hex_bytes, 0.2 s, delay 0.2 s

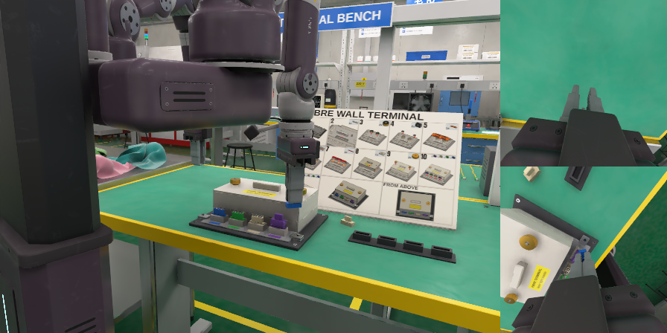R 93 206 684, 2 100 -1, 22 -1 -98, 5. L -167 225 1134, 0 100 0, -47 0 -88, 19. Base. Camera 308, 0 21 98, 100 -2 0

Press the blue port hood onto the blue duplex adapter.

5786D08148137F3B8AFFF800800800800800800CC9800800800
